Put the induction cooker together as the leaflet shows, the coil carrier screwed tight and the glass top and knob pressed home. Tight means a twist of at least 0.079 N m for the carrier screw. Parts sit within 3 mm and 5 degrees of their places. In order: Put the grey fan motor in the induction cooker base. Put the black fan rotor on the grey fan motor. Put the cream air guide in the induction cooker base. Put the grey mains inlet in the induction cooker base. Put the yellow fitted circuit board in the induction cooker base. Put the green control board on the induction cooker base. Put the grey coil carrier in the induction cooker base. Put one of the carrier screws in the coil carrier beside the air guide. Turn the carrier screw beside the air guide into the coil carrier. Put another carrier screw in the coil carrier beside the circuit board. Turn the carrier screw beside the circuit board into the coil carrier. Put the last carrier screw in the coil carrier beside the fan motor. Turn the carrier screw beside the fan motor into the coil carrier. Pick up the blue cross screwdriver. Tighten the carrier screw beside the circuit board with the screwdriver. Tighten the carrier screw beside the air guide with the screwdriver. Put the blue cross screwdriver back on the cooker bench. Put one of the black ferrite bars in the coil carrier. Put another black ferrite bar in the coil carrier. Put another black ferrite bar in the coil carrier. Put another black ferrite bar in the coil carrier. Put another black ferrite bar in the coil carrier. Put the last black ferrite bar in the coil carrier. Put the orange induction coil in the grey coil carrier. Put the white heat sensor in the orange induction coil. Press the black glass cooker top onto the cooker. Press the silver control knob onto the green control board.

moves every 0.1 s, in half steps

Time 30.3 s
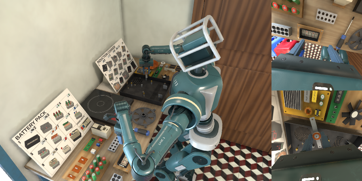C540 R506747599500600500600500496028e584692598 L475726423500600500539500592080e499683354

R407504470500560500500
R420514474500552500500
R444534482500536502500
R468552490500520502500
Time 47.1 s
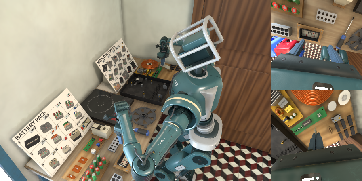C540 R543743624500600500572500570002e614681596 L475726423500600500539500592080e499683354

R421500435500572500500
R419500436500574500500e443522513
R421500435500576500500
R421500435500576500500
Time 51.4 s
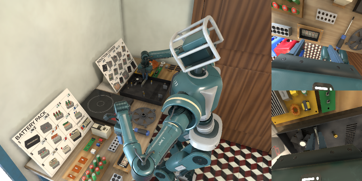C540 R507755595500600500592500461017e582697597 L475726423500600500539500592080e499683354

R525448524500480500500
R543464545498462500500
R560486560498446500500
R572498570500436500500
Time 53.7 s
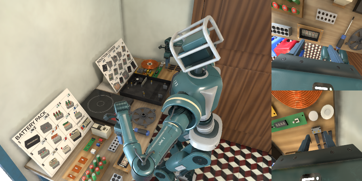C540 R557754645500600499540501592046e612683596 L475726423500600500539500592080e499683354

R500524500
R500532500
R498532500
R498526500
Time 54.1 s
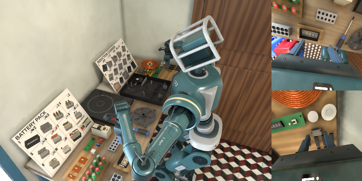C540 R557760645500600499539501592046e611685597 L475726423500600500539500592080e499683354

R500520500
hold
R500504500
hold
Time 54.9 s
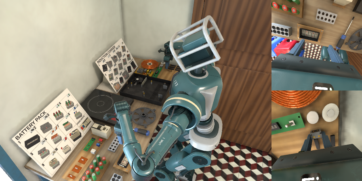C540 R557763645500600499539501592033e610686597 L475726423500600500539500592080e499683354

hold
hold
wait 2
R500484500
R500466500
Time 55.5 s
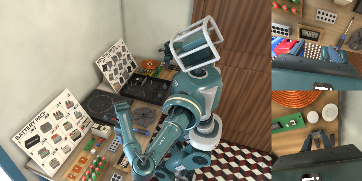C540 R557761645500600499539501592033e610685597 L475726423500600500539500592080e499683354

R498448500
R495438497
R483440487498500500500
R467450478
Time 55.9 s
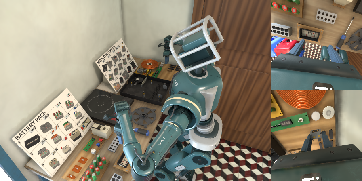C540 R555748644500600499539501592033e612682596 L475726423500600500539500592080e499683354

R446472461498500500500
R427490446496500501500
R418498440496500501500
R415500438496500503500e461516507
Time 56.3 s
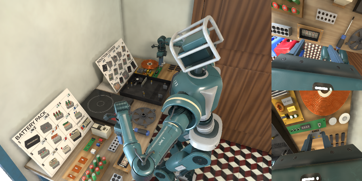C540 R539746632499600497539503592033e607685598 L475726423500600500539500592080e499683354

R415500438496500503500e454514506
R413500439e446516506
R413502437496500501500
R415500438496500501500
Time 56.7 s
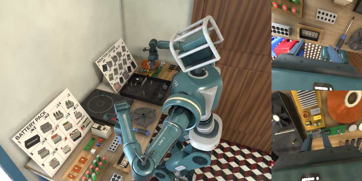C540 R520746618499600494539506592033e595689599 L475726423500600500539500592080e499683354

R415500438496500503500
R415500438496500503500
R416500440496500503500
R413500439
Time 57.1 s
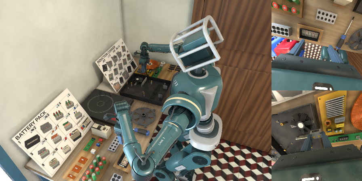C540 R502745605497600492539509592033e580693598 L475726423500600500539500592080e499683354

R413500439496500503500
R415500438
R415500438496500503500
R418502440
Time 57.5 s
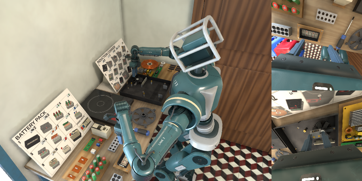C540 R483746591496599489539511592033e563696593 L475726423500600500539500592080e499683354

R427512446498500502500
R441522456
R465526474498500500500
R486526488
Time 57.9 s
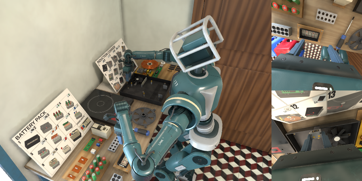C540 R472750583496599488539513591033e550698586 L475726423500600500539500592080e499683354

R497518496
hold
hold
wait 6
R500502500
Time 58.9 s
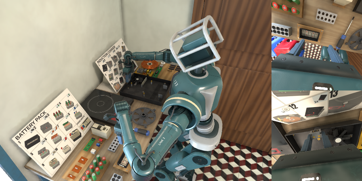C540 R472752583496599488539513591033e550699586 L475726423500600500539500592080e499683354

R498506500
hold
R500502500
R500500502
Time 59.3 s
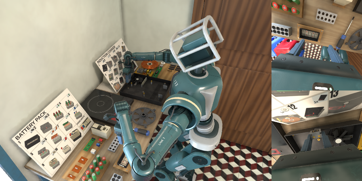C540 R472752583496599488539513591033e550699585 L475726423500600500539500592080e499683354

R501500504502500500500
R500502502508500497500
R500502500513500495500
R500502500515500495500
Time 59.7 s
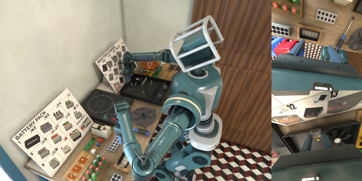C540 R472753583498600495539505592033e549698585 L475726423500600500539500592080e499683354

R500502498513500495500
R500502498508500497500
R498504498
hold
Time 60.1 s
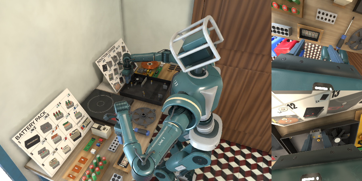C540 R472754583500600500539500592033e548698584 L475726423500600500539500592080e499683354

hold
R500500500
hold
R500502500
R500512500
R500522500
R500524500
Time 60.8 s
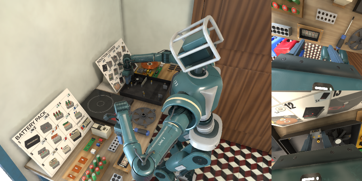C540 R472756583500600500539500592033e548699584 L475726423500600500539500592080e499683354

R500518500
R500510500
hold
hold
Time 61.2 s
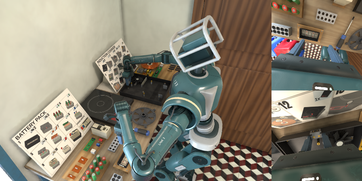C540 R472759583500600500539500592033e548700583 L475726423500600500539500592080e499683354

hold
R500500500500500500514
R500500500500500500506
hold
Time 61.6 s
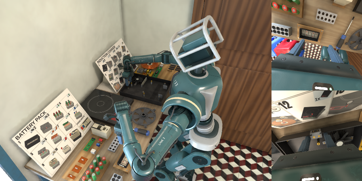C540 R472759583500600500539500592041e548700583 L475726423500600500539500592080e499683354

hold
hold
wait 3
R500482500
R500464502500500500527
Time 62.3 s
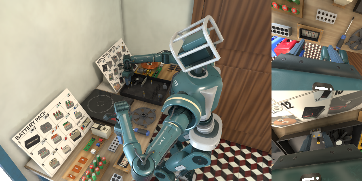C540 R472756583500600500539500592040e548700584 L475726423500600500539500592080e499683354

R509450515
R520450533
R535466559
R551488578
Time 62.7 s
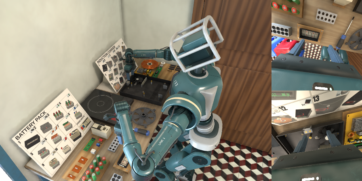C540 R478747592500600500539500592066e552695588 L475726423500600500539500592080e499683354

R558498591
R560502595
R560502595
R558502593
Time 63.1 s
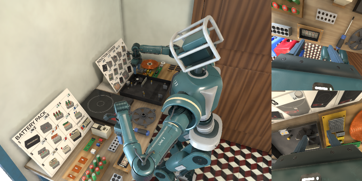C540 R491748613500600499539501592066e563694593 L475726423500600500539500592080e499683354

R555506587
R546510575
R530516551
R515520526
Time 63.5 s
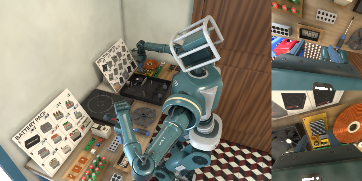C540 R499750627500600499539501592066e567693595 L475726423500600500539500592080e499683354

R506516509
hold
hold
hold
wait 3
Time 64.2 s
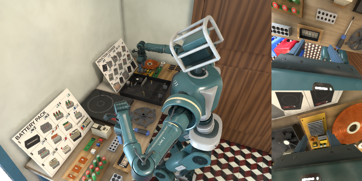C540 R500752628500600500539500592066e567694595 L475726423500600500539500592080e499683354

R500510500
R498522500
R498532500
R498532500
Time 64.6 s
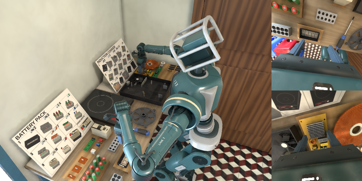C540 R499757628500600499539501592066e567695594 L475726423500600500539500592080e499683354

R500526500
R500518500
R500510500
R500504500
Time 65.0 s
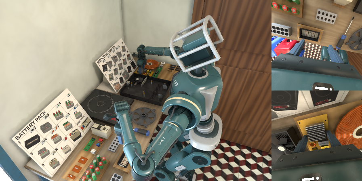C540 R499760628500600499539501592066e566697594 L475726423500600500539500592080e499683354

hold
R500500500500500500460
R500500500500500500460
R500500500500500500460
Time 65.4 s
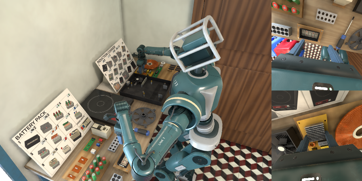C540 R499760628500600499539500592054e566697594 L475726423500600500539500592080e499683354

R500500500500500500460
R500500500500500500490
R500500500500500500490
R500500500500500500490
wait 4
R500482500
R500462500
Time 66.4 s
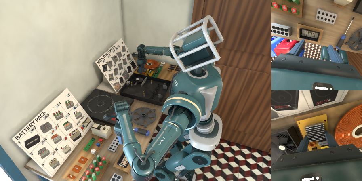C540 R499758628500600500539500592053e566696594 L475726423500600500539500592080e499683354

R497442496
R495434487
R487446464
R480466437
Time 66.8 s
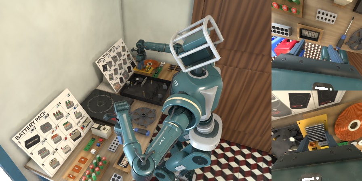C540 R497746622500600500539500592053e568692595 L475726423500600500539500592080e499683354

R472484414
R467494400
R464500395
R464500395
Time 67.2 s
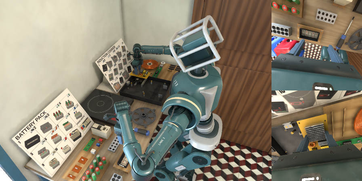C540 R490745600500600500539500592053e566694594 L475726423500600500539500592080e499683354

R467500396
R466500394
R464500395
R465500397
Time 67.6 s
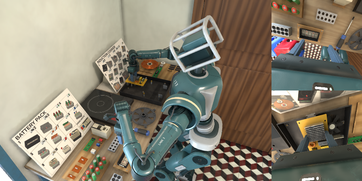C540 R483745577500600500539500592053e559696591 L475726423500600500539500592080e499683354

R468504404
R472512414
R481534441
R489552465
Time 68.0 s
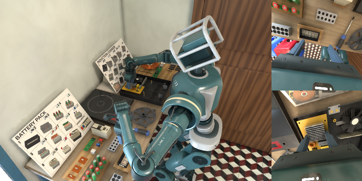C540 R478751561500600500539500592053e550699585 L475726423500600500539500592080e499683354

R496550489
R497534496
R500516500
hold
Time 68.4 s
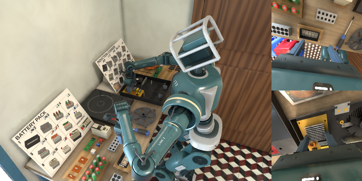C540 R477757560500600500539500592053e549703584 L475726423500600500539500592080e499683354

hold
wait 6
R500506502
R501510504
R500512502
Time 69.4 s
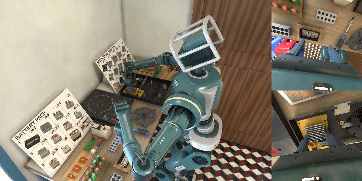C540 R478758561500600500539500592053e550703584 L475726423500600500539500592080e499683354

R500512500
hold
hold
hold
R500502500500500500514
